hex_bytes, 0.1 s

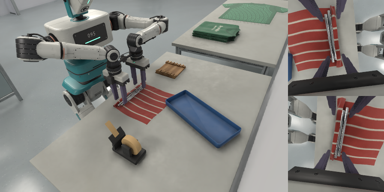R -170 625 753, 1 100 0, 80 -1 -60, 50. L -75 626 879, 0 100 0, -80 0 60, 50. Base. Camera 659, -5 63 77, 100 8 0

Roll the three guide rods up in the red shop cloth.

8017E97F9800800800B8780780D7F8800800800AFF800800800
